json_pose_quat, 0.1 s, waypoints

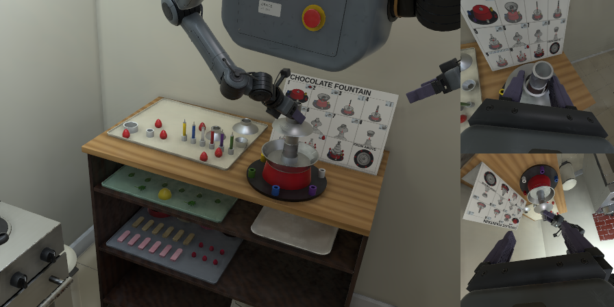R 376 -182 429, 7 76 -64, -100 9 0, 94. L 374 173 245, 75 -22 -62, -29 -96 0, 51. Base. Camera -896 -429 861, 73 48 -49, 58 -81 7
{"right": {"position": [0.376, -0.182, 0.429], "rotation": [0.313, -0.613, 0.668, 0.284], "gripper": 0.094}, "left": {"position": [0.374, 0.173, 0.245], "rotation": [0.062, 0.890, -0.130, 0.433], "gripper": 0.051}, "base": [0.000, 0.000, 0.000]}

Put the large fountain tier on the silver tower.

{"right": {"rotation": [0.312, -0.609, 0.671, 0.285]}, "left": {"position": [0.373, 0.172, 0.233], "rotation": [0.058, 0.891, -0.123, 0.434], "gripper": 0.041}}
